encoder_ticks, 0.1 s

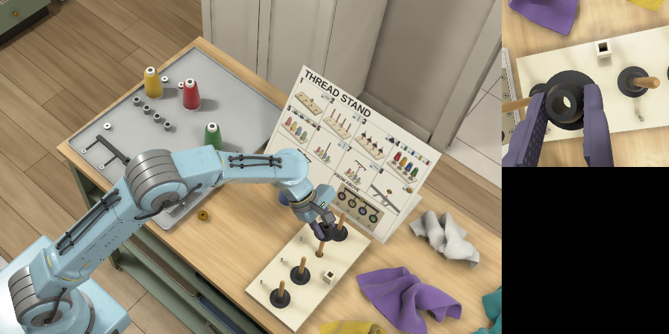R joints 25 41 1 83 -64 58 -99, 594 -359 168, 0 -61 -79, -100 0 0, 30. Torso joints 529. Base. Camera -21 -639 1464, 42 34 -84, 66 -75 2
2331,2518,2061,2993,1320,2709,921,30,529,0,0,2048

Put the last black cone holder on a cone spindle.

2331,2525,2058,2995,1317,2698,933,0,529,0,0,2048
